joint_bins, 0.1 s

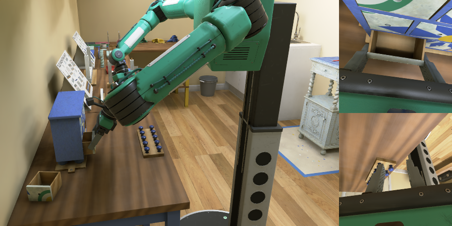R joints 79 63 -116 103 110 -61 -107, 424 -317 133, -34 37 -86, -73 -69 -1, 41. L joints 58 22 -100 99 -159 78 100, 564 48 79, 56 7 -83, 13 -99 0, 90. Torso joints 856. Base. Camera 343 1092 625, -7 -92 -39, -100 7 1

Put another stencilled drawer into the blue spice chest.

128 128 128 128 128 128 128 95 128 128 128 127 128 127 127 186 128 128 128 128
